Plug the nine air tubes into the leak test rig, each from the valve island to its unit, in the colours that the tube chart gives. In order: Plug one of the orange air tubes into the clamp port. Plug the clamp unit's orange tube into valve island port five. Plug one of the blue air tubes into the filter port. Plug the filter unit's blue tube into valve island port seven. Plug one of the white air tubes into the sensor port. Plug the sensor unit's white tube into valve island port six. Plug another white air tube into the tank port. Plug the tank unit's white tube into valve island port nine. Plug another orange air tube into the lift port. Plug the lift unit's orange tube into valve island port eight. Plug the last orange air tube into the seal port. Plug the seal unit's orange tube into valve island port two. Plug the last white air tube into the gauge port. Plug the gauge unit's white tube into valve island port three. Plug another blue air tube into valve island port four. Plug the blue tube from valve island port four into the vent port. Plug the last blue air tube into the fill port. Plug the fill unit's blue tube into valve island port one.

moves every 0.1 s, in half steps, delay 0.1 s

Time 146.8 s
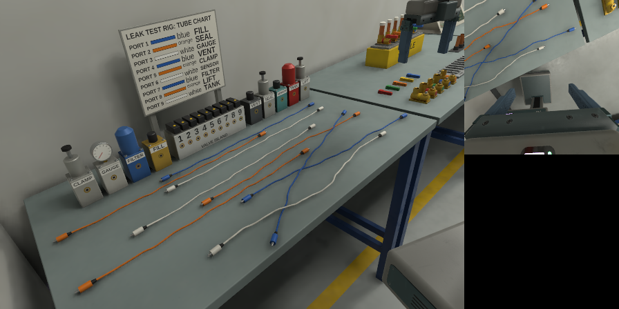C532 R611559438500600500595499532110e616480352

hold
B500500503
B500500510
B501500522
R498500500 B501500533
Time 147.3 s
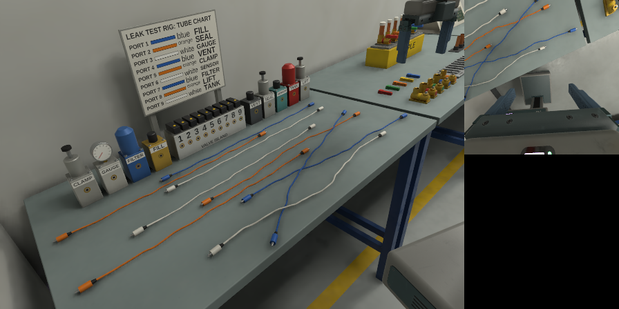C532 R609559437500600500594500534110e616480352

B501500543
B502500551
B502500559
B502500565
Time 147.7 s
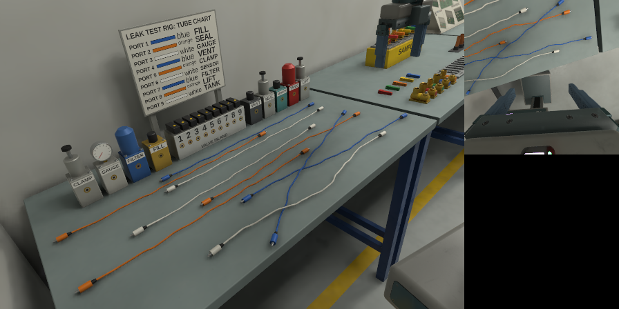C532 R593559435500600501589500546110e612480352

B503500571
R498500500 B503500575
B503500579
B502500580
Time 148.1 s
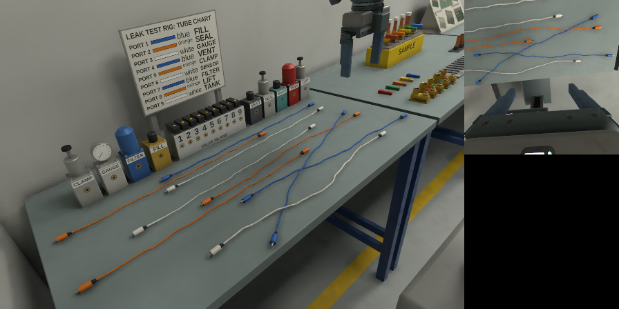C532 R567559427500600500577500564110e605480350

B503500581
B503500579
R500500500 B503500577
B502500573
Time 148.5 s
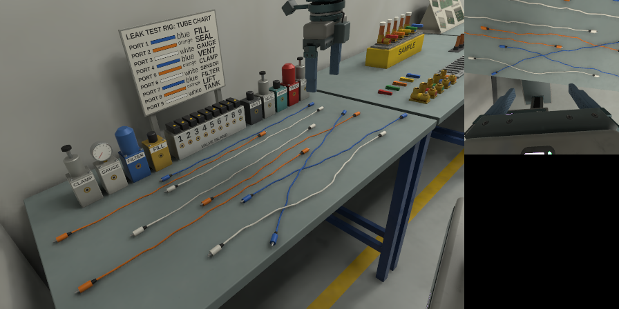C532 R542559412500600501559499581110e597480347

B502500568
B502500560
B502500552
R501500502 B502500543
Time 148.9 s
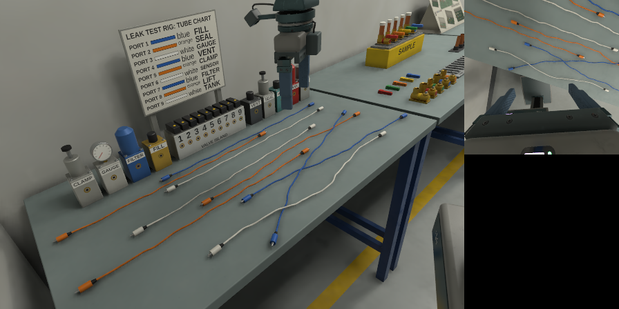C532 R525559396500600501542499591110e591480342

B501500534
B501500524
B501500514
R501500502 B501500503
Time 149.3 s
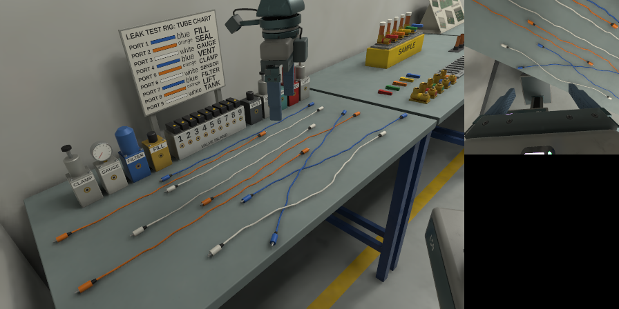C532 R518559387500600501533499594110e589480339

B505500489
B512500473
B519499458
B525499446
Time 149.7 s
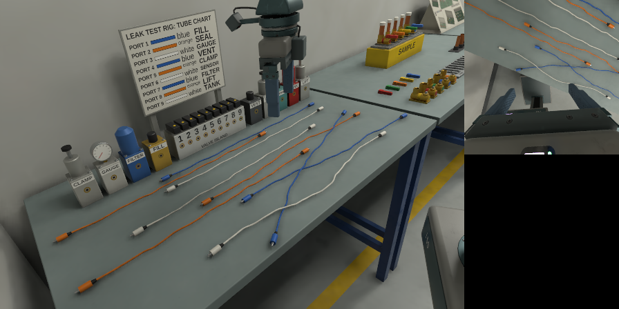C532 R519559393500600501538499593110e587480340

R501500502 B530498438
B533498432
B535498429
B535498430
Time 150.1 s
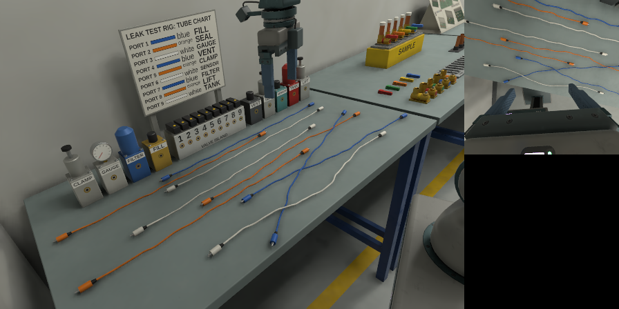C532 R522559417500600501555499584110e580480351

B533498432
B530498438
B526499448
B520499460
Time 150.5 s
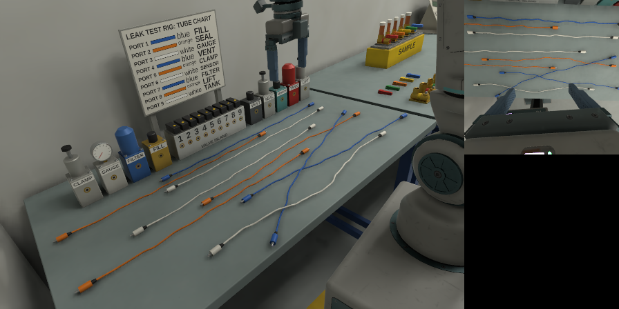C532 R531559440500600500571500571110e573480365

B513499473
R500498498 B506500488
R499498498
hold
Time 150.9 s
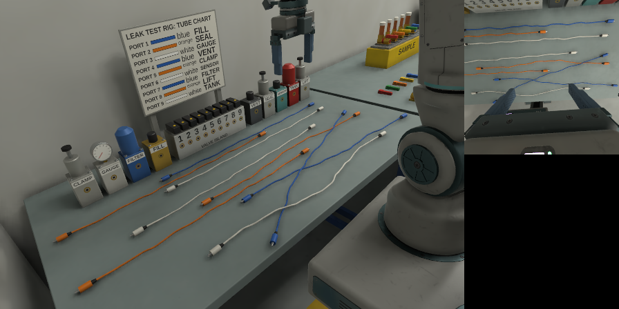C532 R534559448500600500575500566110e572480371

hold
hold
hold
R493502496500498500500
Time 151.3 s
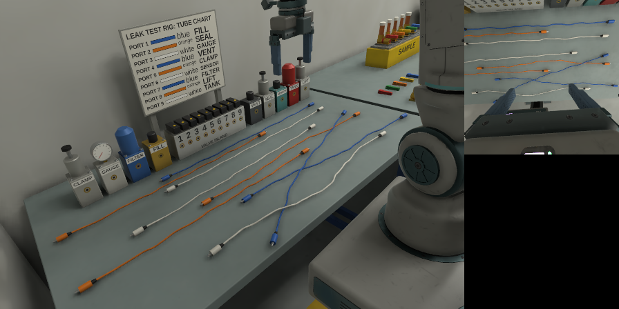C532 R534559447500600501575499566110e571480371

R482504491502496500496
R472506487501492502500
R462508480503490503492
R437516470505484505500
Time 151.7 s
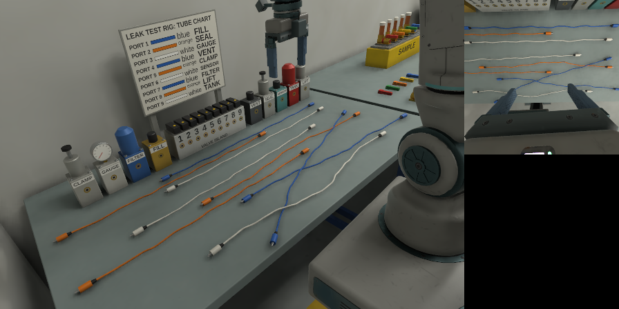C532 R529560445499600502572500569100e571480370

R411522458506476508493
R398526453506472508500
R395528450506472510493
R393528449505472512500
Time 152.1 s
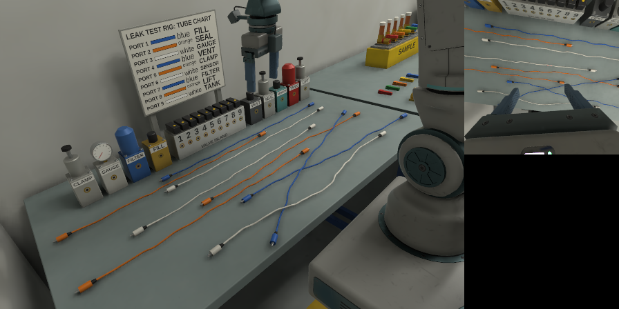C532 R510565436494600506559499581086e568480370

R391526447505470512493
R391526449506470510500
R393526449503472511493
R391528449503472511500
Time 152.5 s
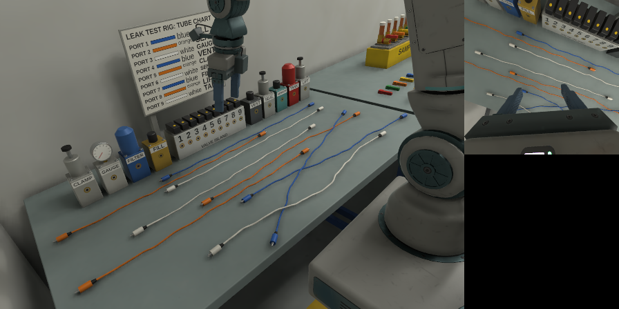C532 R486571426485599507539499592072e562482373

R391528447503470513493
R391526449503470513500
R393526449501472513493
R393528449501472513500
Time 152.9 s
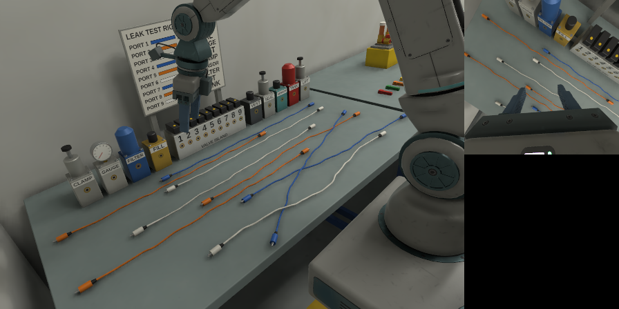C532 R462577414475597505518500598058e552486378

R393528449501472513494
R394526452501470513500
R394526452499470512493
R392528453499472512500
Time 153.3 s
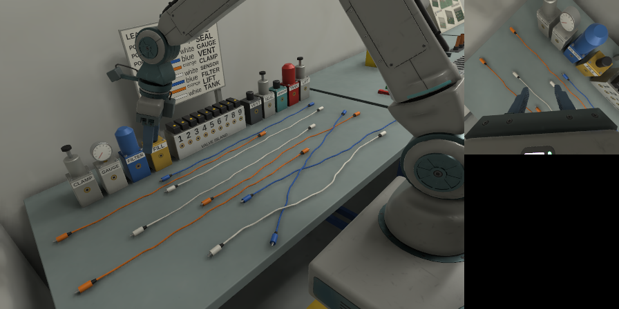C532 R438583404467594499496500600045e538493384

R390528451499472512493
R392528451497472512500
R392528451497470512493
R392528451497470514500
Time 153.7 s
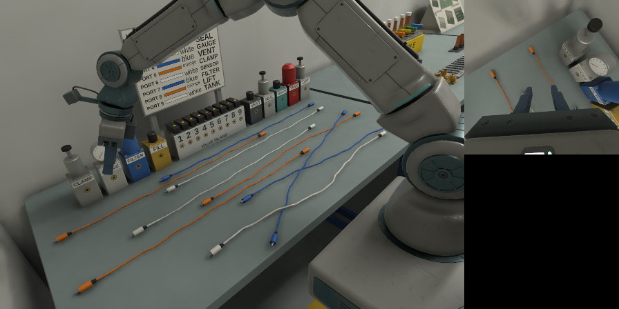C532 R415589393461591489475500597031e522506389

R392528451495472513495
R402538456496476509500
R412548462498480508500
R431562471499488506500
